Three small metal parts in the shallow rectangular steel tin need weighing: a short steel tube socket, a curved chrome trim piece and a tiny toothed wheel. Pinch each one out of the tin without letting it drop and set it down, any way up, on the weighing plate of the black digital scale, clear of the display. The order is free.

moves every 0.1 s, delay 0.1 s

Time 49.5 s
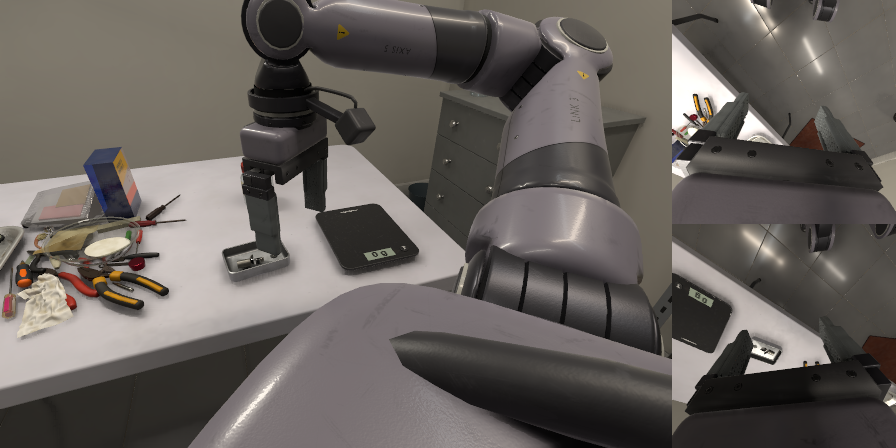C533 R485562333500600500455500411094e556519344 L422543264500600500455500411094e411517199

hold
R498501502500504500500
R495504506500510500500
R490508512500518500500
R486511517500527500460
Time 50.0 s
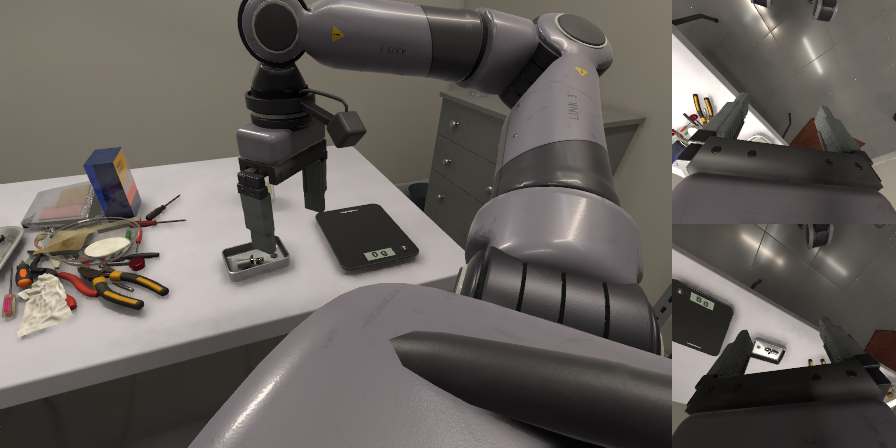C533 R483564335500600500443500418094e554517343 L422543264500600500455500411094e411517199

R482513520500534500460
R481515521500536500465
R481516522500537500500
R481516523501538501500
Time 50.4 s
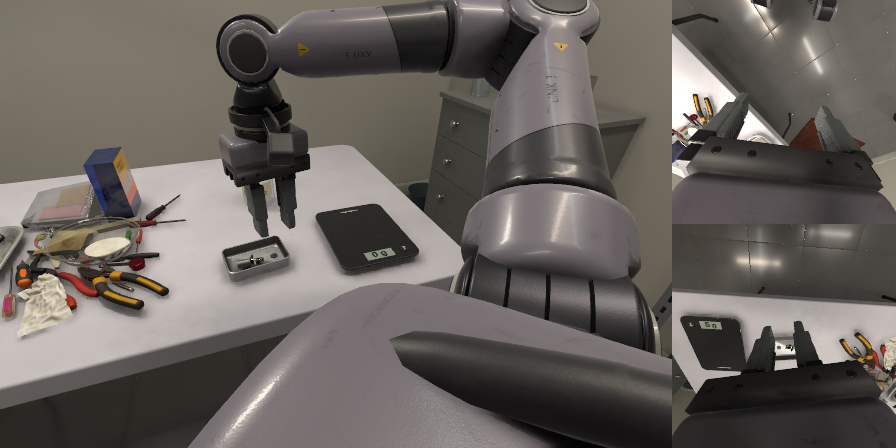C533 R475570345501600499409500458029e547511343 L422543264500600500455500411094e411517199

R480515523501538501500
R479515523500538500500
R479515523500538500500
R480515523501538501500
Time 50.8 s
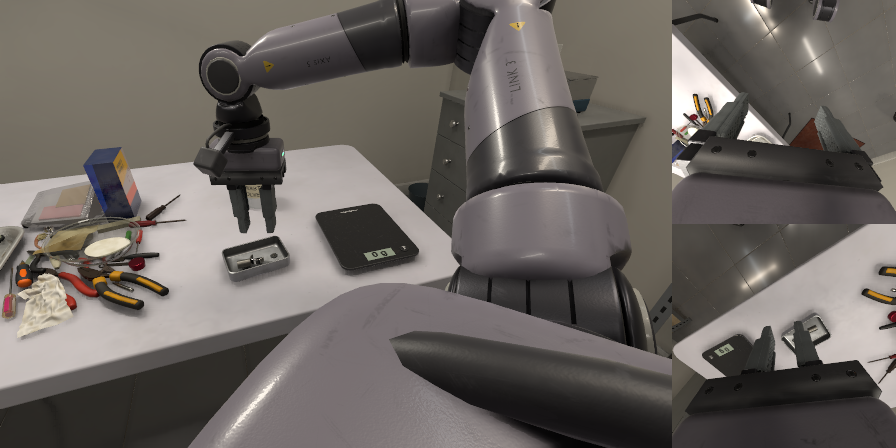C533 R466577355501600500401501514029e535506343 L422543264500600500455500411094e411517199

R480516523501538501500
R480517523500538501500
R480520522500537501500
R482524520500537500500
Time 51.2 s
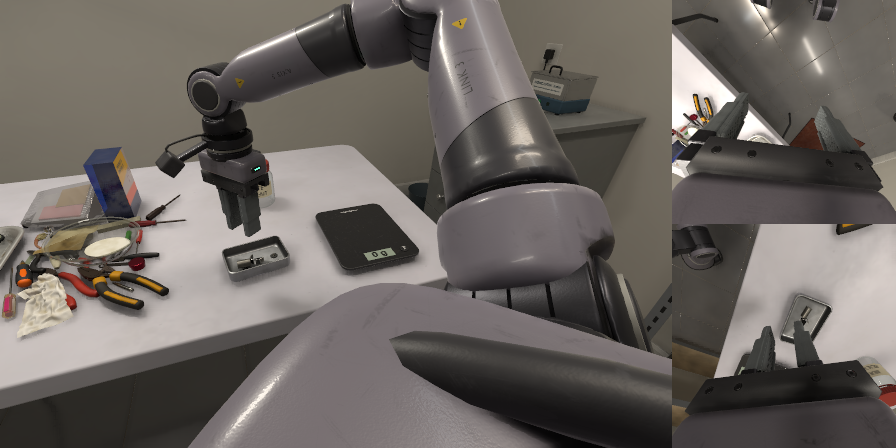C533 R458584364500600500424500565029e523506343 L422543264500600500455500411094e411517199

R484527518501534500500
R487528516501528500500
R491524512500521501500
R494519508500515501500
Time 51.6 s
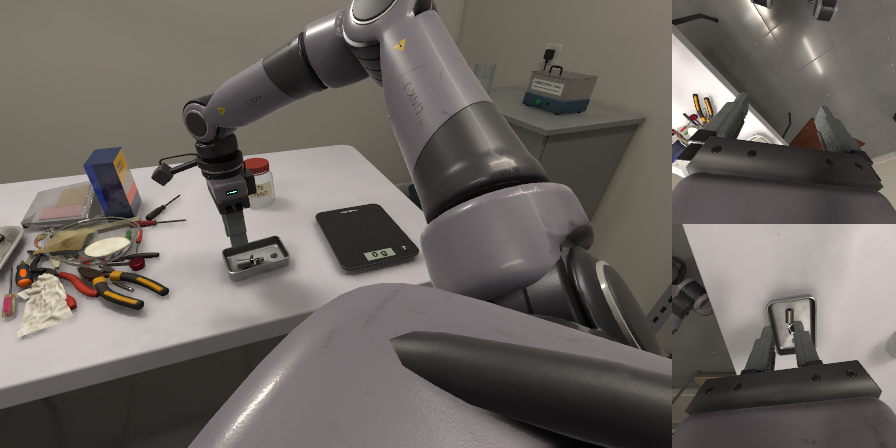C533 R452596371501600500459501591029e511511344 L422543264500600500455500411094e411517199

R496512504501509501500
R498506501
R500502500500501500500
hold
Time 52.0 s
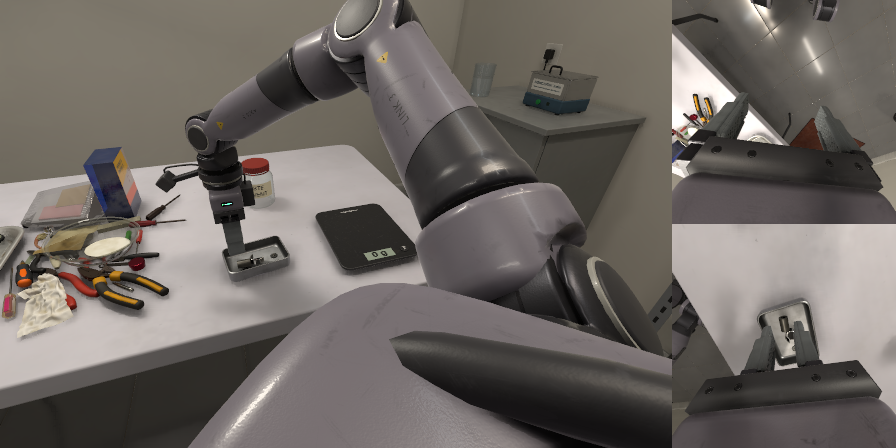C533 R451599372500600500467500594029e509512344 L422543264500600500455500411094e411517199

hold
R500501500
R501508500
R501516500
R501521500
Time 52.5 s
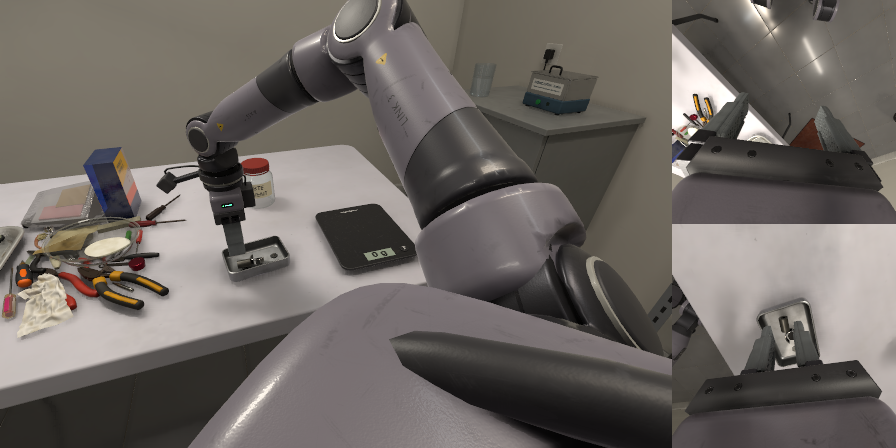C533 R451602372500600500467500594029e509514344 L422543264500600500455500411094e411517199

R501521500500501500500
R501517500
R500513500
R500507500
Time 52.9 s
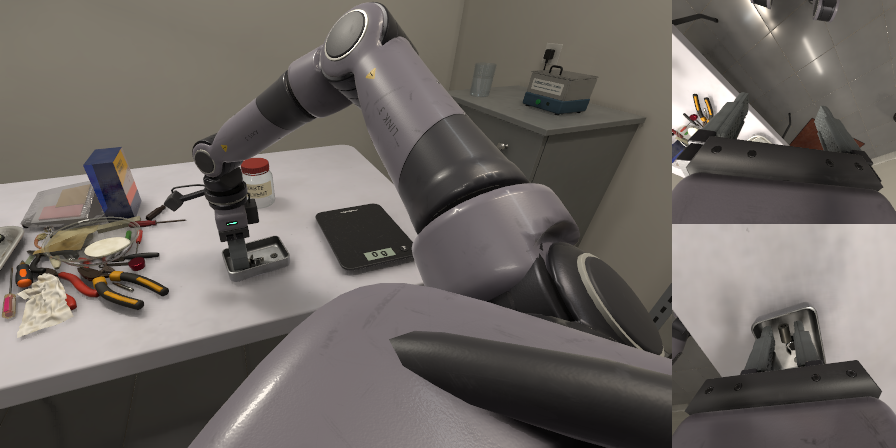C533 R452610372500600500468500595029e507517345 L422543264500600500455500411094e411517199

hold
hold
R500500500500500500471
hold
hold
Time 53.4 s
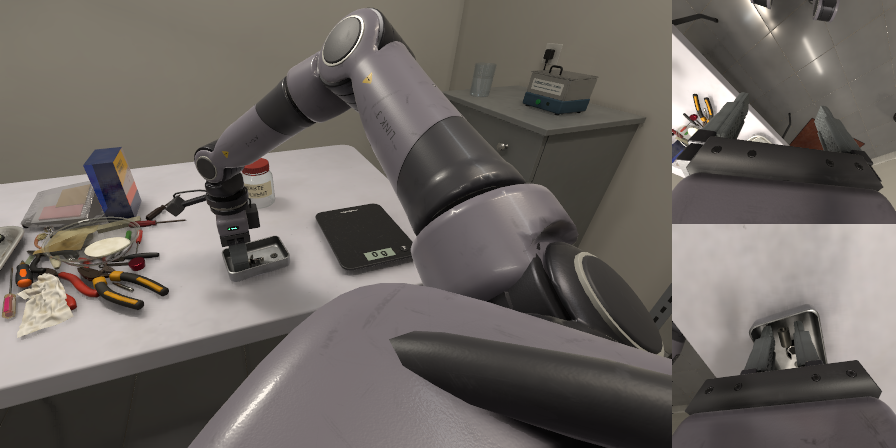C533 R452611372500600500468500595029e507518345 L422543264500600500455500411094e411517199

hold
hold
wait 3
R500491500
R501481500
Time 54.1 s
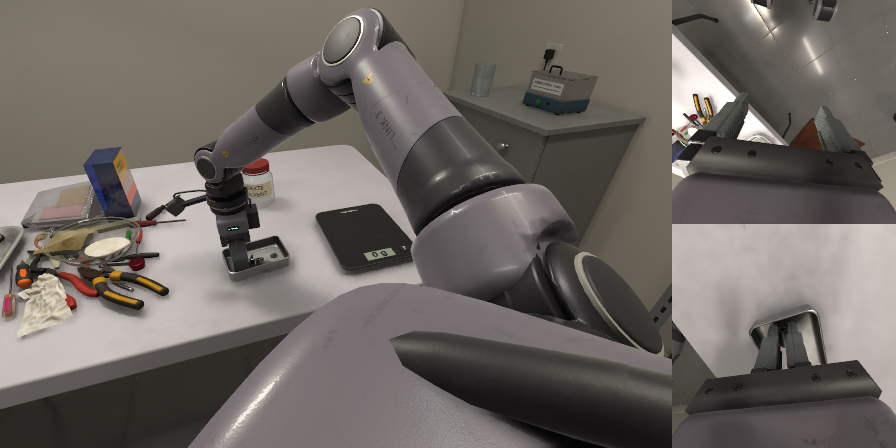C533 R452611372500600500468500595013e507517345 L422543264500600500455500411094e411517199

R510473504
R521471510
R535481518
R545494523
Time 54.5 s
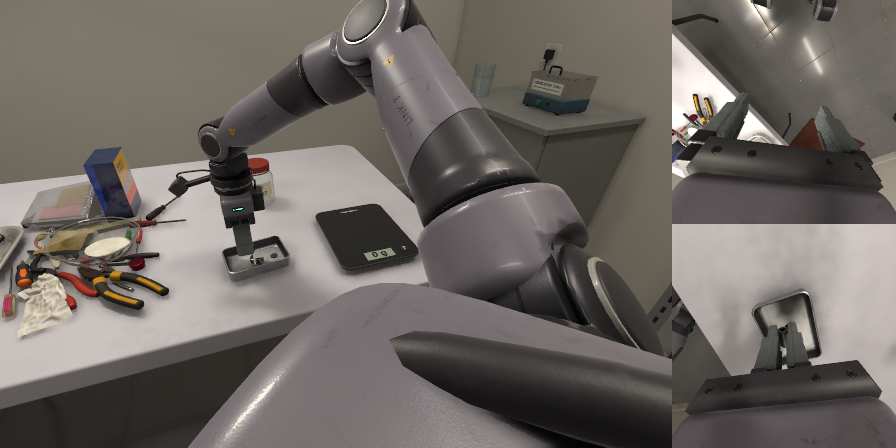C533 R458599375499600500468500595013e518512345 L422543264500600500455500411094e411517199

R549500525
R549500525
R550500525
R550501525
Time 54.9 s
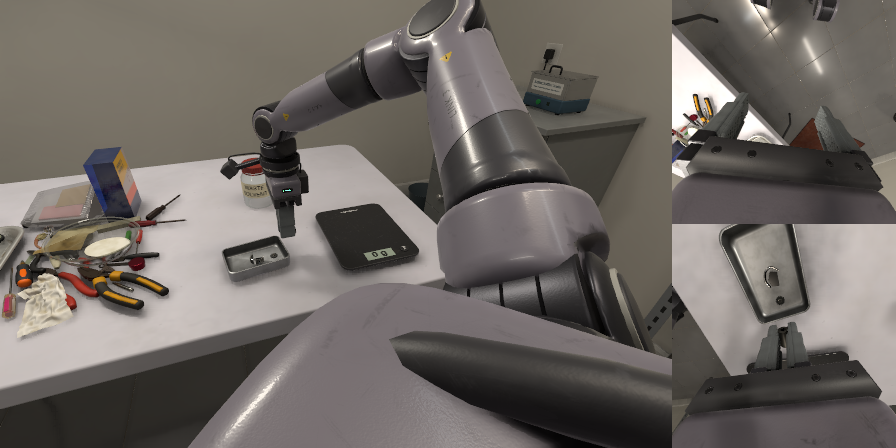C533 R476599385499600500468500595013e531514347 L422543264500600500455500411094e411517199

R550501525
R550500524
R549500523
R545501522
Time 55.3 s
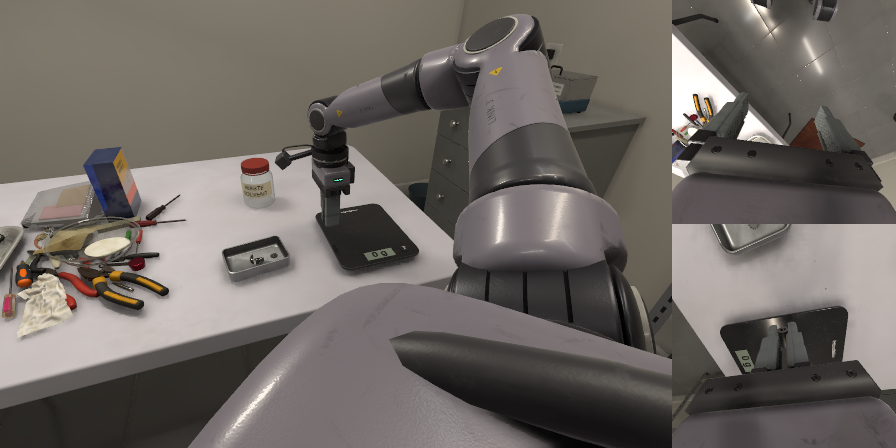C533 R501599396499600500468500595013e549521347 L422543264500600500455500411094e411517199

R537506519
R528512514
R516515507
R506513503
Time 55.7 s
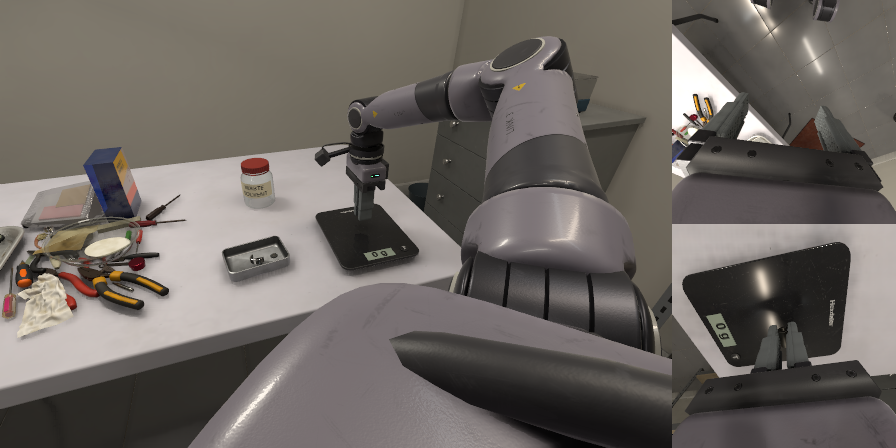C533 R515603403500600500468500595013e553525347 L422543264500600500455500411094e411517199

R501507501
hold
hold
hold
hold
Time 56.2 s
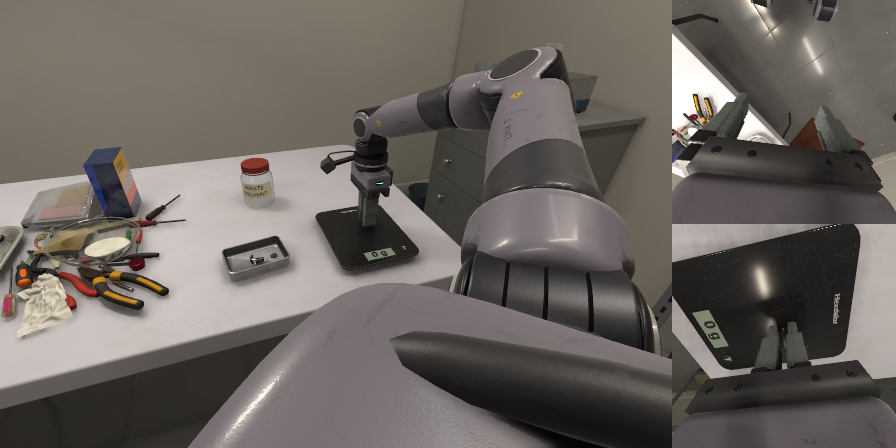C533 R516606404500600500468500595013e553526347 L422543264500600500455500411094e411517199

R500500500
R500501500
R500503500
R500503500
R500503500
R500503500
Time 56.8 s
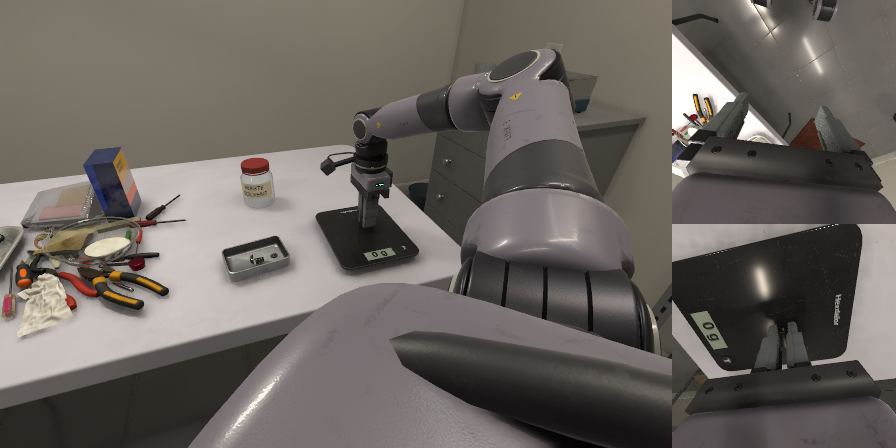C533 R516607404500600500468500595013e553527347 L422543264500600500455500411094e411517199

R500503500
R500503500
R500504499
R500500500
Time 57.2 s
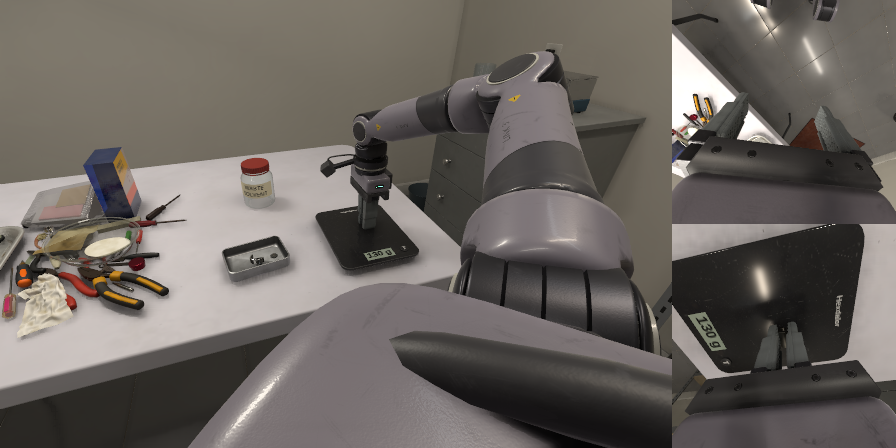C533 R516608404500600500468500595013e553527347 L422543264500600500455500411094e411517199

hold
hold
hold
hold
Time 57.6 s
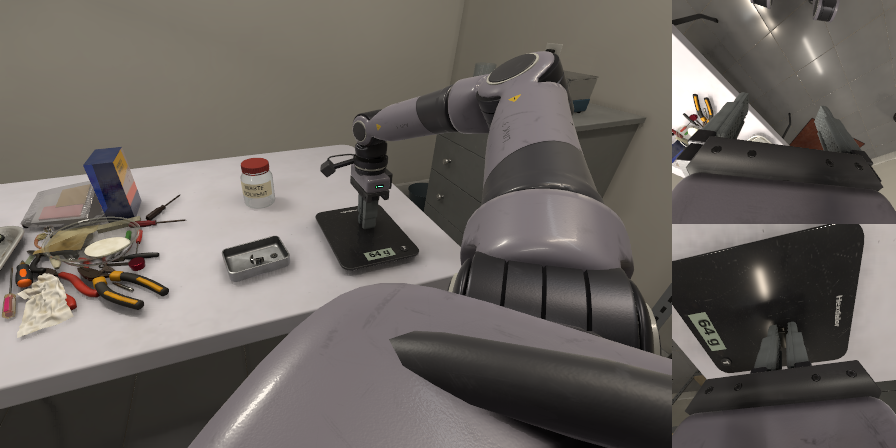C533 R516607404500600500468500595013e553527347 L422543264500600500455500411094e411517199

hold
R500500500500500500516
hold
R500500499
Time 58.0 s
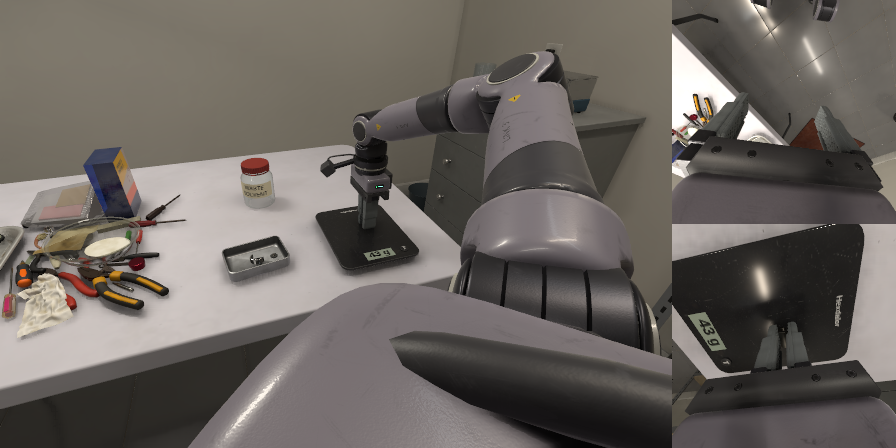C533 R516608404500600500468500595013e553527347 L422543264500600500455500411094e411517199

hold
R500500500
hold
hold
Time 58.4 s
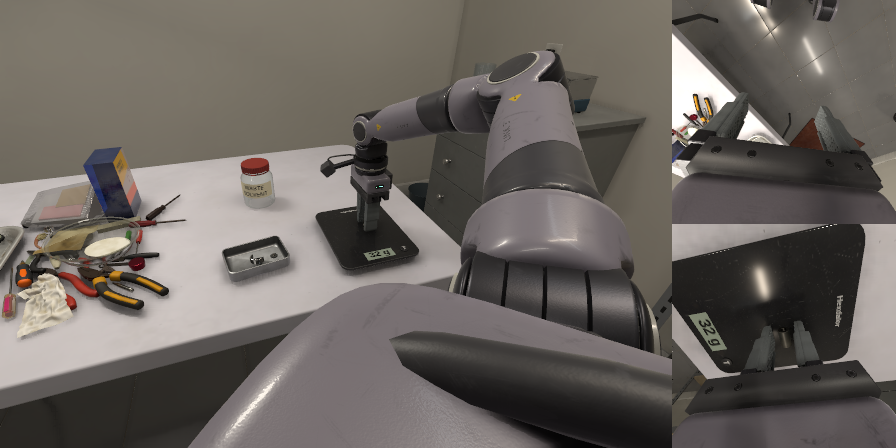C533 R516608404500600500468500595029e553527347 L422543264500600500455500411094e411517199

R500495500
R499486499
R489481495500499500500
R474482488500498500500
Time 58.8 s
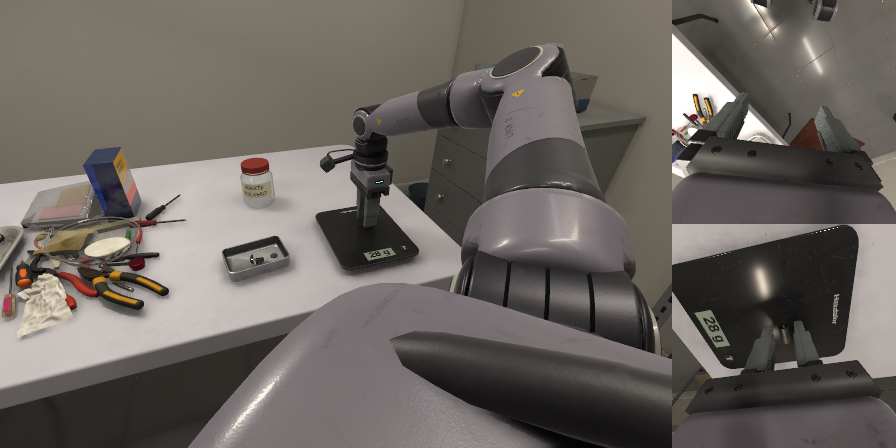C533 R514603403500600500467500594029e553524347 L422543264500600500455500411094e411517199

R461490482500497500500
R455496478500496500500
R452499477500496500500
R450499477500496500500
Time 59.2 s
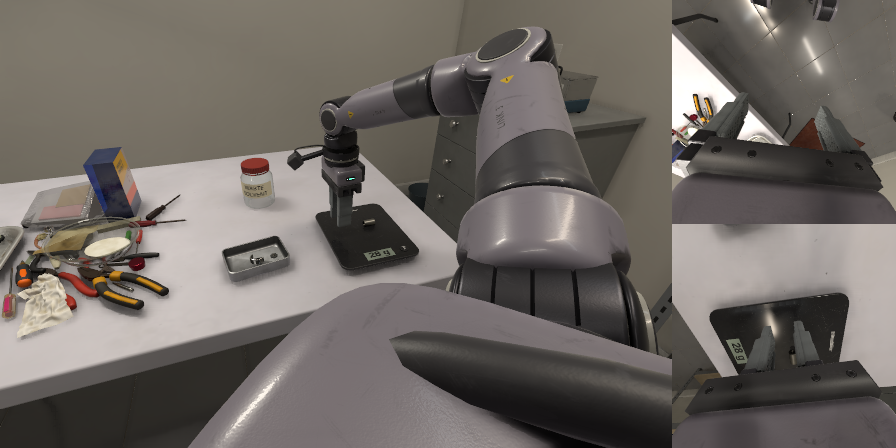C533 R495600394500600500462500593029e545520348 L422543264500600500455500411094e411517199

R450499477500496500500
R451500477500496501500
R457501479500496501500
R463503482500497501500
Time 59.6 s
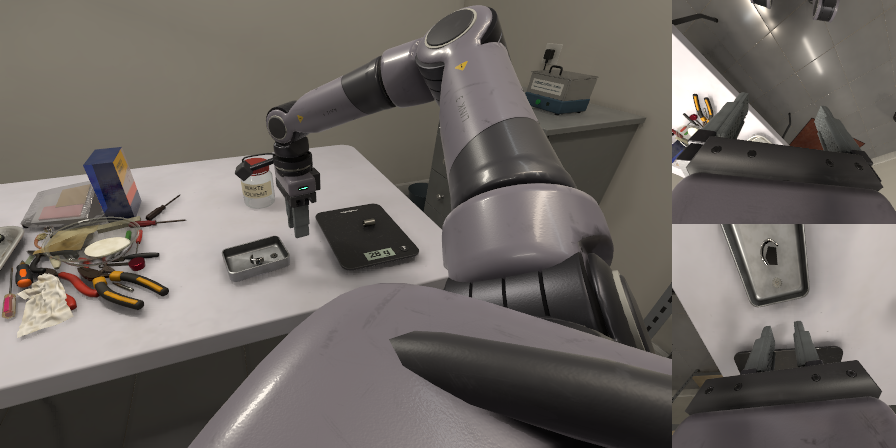C533 R475600384501600501457500590029e530516348 L422543264500600500455500411094e411517199

R473506488499498501500
R484509493
R493509497
R498505499
